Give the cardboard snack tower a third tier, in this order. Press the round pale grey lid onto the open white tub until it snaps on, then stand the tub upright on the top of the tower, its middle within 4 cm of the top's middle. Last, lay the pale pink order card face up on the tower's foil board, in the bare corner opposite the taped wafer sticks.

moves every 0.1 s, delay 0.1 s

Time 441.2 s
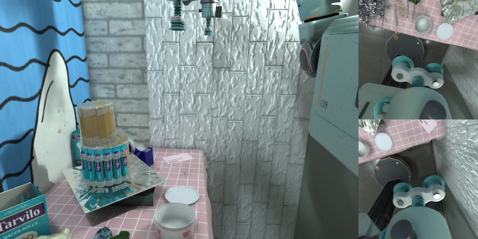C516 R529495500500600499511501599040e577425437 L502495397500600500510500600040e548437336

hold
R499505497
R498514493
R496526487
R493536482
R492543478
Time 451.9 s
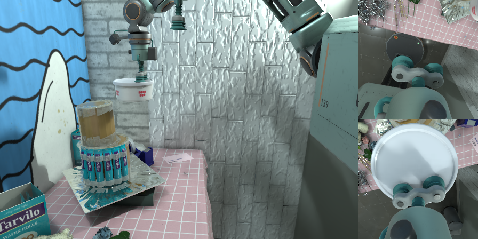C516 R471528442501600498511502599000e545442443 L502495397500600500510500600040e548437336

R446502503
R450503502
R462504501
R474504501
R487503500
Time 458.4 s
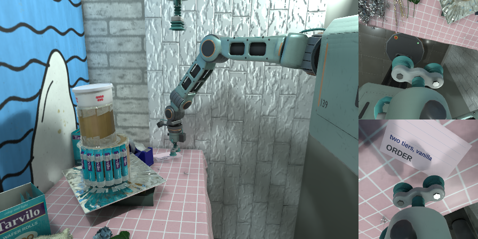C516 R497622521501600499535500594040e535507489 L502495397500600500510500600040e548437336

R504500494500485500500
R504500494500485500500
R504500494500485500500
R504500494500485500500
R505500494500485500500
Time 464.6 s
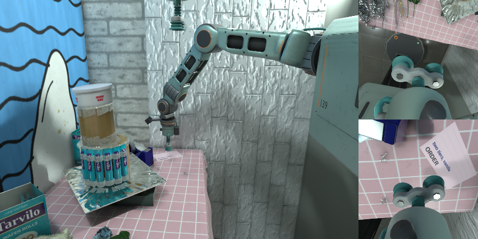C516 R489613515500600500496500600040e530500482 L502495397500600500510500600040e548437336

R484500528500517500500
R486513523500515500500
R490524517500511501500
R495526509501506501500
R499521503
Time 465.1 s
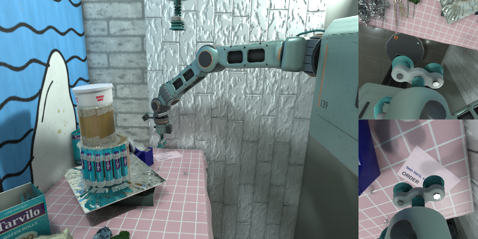C516 R481617529501600499525501597040e532518486 L502495397500600500510500600040e548437336

R500511500
R500503499
hold
hold
R501510499
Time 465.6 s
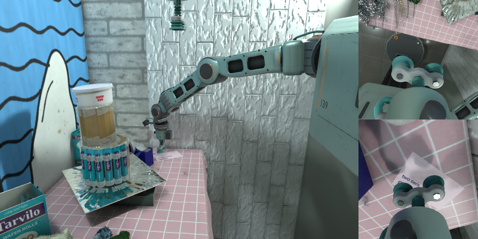C516 R481622530500600500527500596040e533526485 L502495397500600500510500600040e548437336

R501518499
R501518499
R501514499
R501510499
R500507499
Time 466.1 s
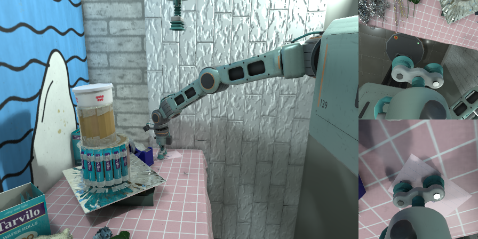C516 R481629529500600500527500596040e535535484 L502495397500600500510500600040e548437336

R500504500
hold
hold
R500500500500500500460
hold
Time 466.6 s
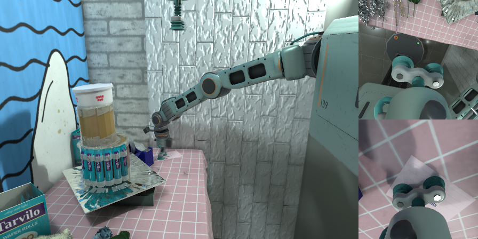C516 R481631529500600500527500596040e536538483 L502495397500600500510500600040e548437336

hold
hold
hold
hold
hold
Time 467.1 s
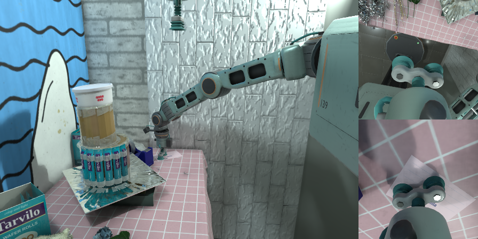C516 R481631529500600500527500596000e536538483 L502495397500600500510500600040e548437336

hold
R500491499500498500500
R500480498500495500500
R499469497500490500500
R498464496500485500500
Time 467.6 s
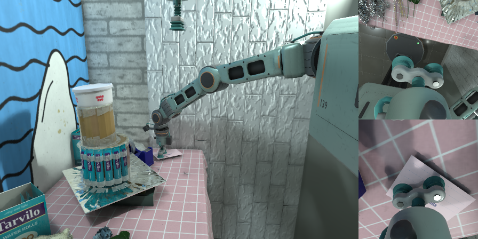C516 R481626529500600500521500598000e533525485 L502496397500600500510500600040e548437336

R499461495500482499500
R500461495500481499500
R500461495500481499500
R499462495499482499500
R498465494499482499500
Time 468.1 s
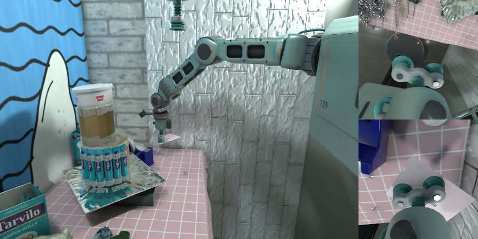C516 R481605526500600500488500599000e530502483 L502495397500600500510500600040e548437336

R497470493500481500500
R495476491500481500500
R493483490500482500500
R493490489500482500500
R493496487500481499500
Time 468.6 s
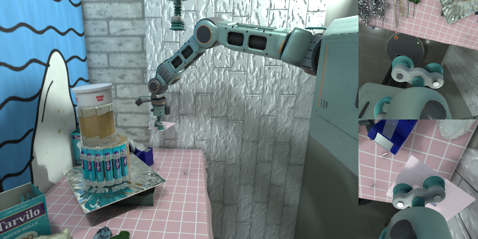C516 R479592522500600500458500591000e529493479 L502495397500600500510500600040e548437336

R492500486500481500500
R491502486500482500500
R492501487500482500500
R492501486500482500500
R492501486500481500500
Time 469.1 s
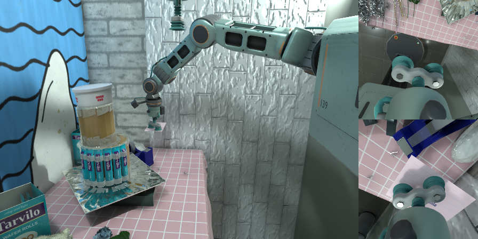C516 R474592515501600500429500570000e525493473 L502495397500600500510500600040e548437336

R492501486500481500500
R491501486500482500500
R492501487500482500500
R492502487499482500500
R491502486499482500500
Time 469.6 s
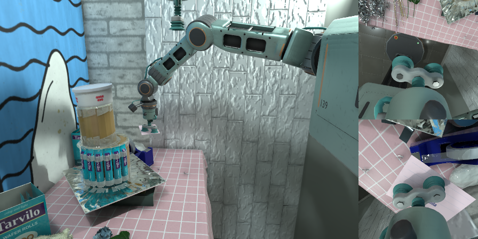C516 R470593506501600500408500538000e521495467 L502495397500600500510500600040e548437336

R491502486500481500500
R492501486500481501500
R492501486500482501500
R492502486500482500500
R492502486500482500500
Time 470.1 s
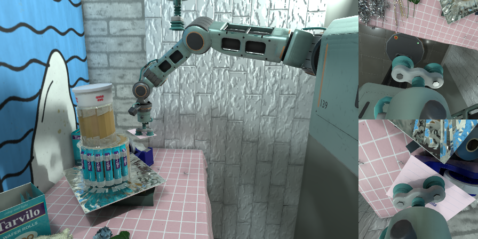C516 R465594499500600500400500504000e518497461 L502495397500600500510500600040e548437336

R492502486500481500500
R492502486500481500500
R492502487500482500500
R491501487500482500500
R491501487500482500500
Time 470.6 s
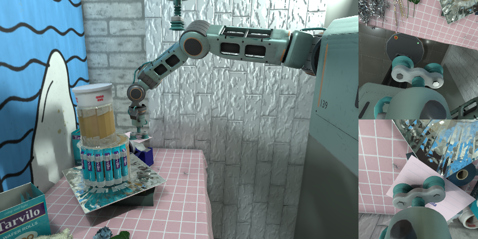C516 R461595491500600500405500469000e516501457 L502495397500600500510500600040e548437336

R491502486500481500500
R492505486500482500500e498505495
R492516486500485500500e497515496
R493528487500488501500
R495529490500493501500
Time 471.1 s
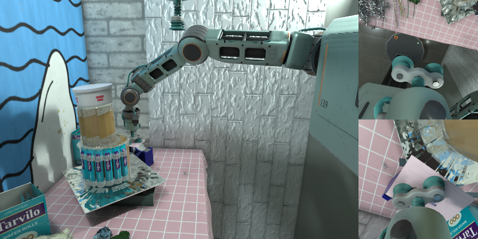C516 R457598485501600501418501443000e515505454 L502495397500600500510500600040e548437336

R497522494
R499512497
R500504499500500500500
hold
hold
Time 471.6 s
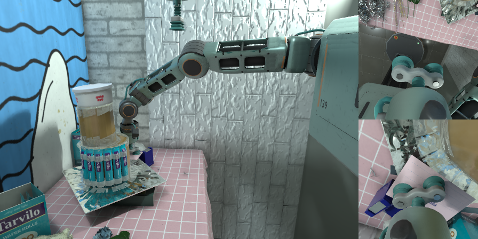C516 R455608482500600501422500438000e515515454 L502495397500600500510500600040e548437336

R500505500
R499510500
R499510500
R499507500
R500506499
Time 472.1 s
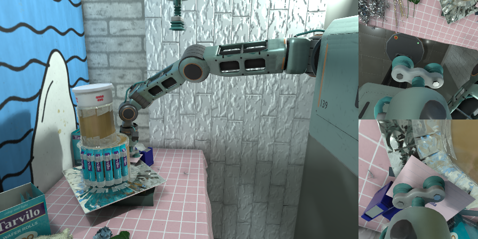C516 R455612482500600500422501438000e516519456 L502495397500600500510500600040e548437336

R500505499500500500530
hold
hold
hold
hold
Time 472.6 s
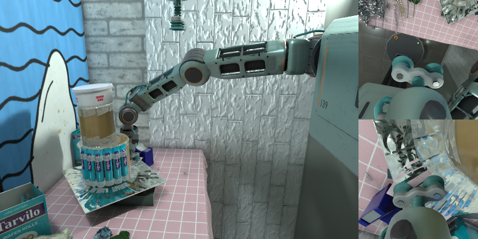C516 R455613481500600500422501438040e516520456 L502495397500600500510500600040e548437336

hold
R501491500
R504482501
R514473502
R525468503
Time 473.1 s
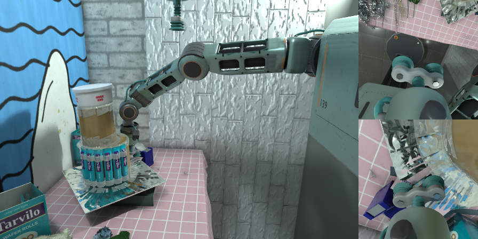C516 R456609482500600500422500438040e515516454 L502496397500600500510500600040e548437336

R534468502
R541472500
R545474498e503458475
R546475497
R544476496
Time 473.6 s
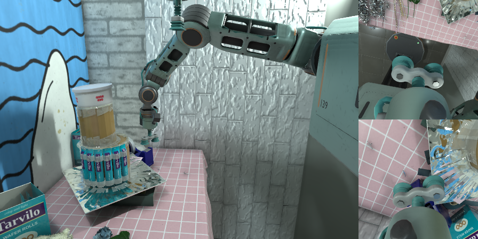C516 R479592482499600501422500438040e515487439 L502495397500600500510500600040e548437336

R539478496
R530483497
R520489498
R510495498
R503498499
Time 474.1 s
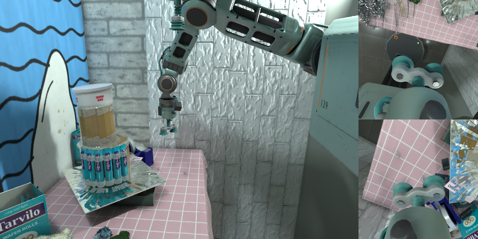C516 R493584481500600501422500438040e517478433 L502495397500600500510500600040e548437336

hold
hold
hold
hold
hold
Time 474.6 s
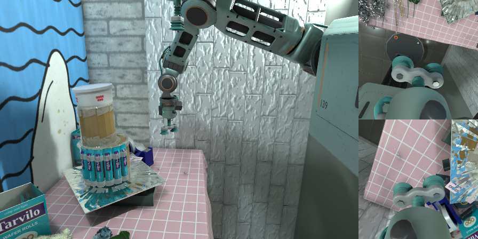C516 R493583480500600500422501438040e517478432 L502495397500600500510500600040e548437336

hold
hold
hold
hold
hold
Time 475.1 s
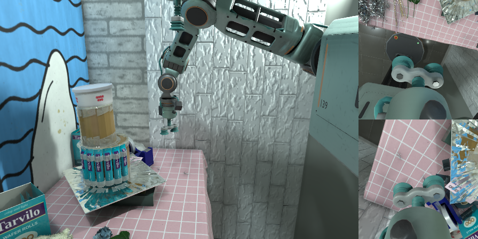C516 R493584480500600500422501438040e517478432 L502495397500600500510500600040e548437336

done
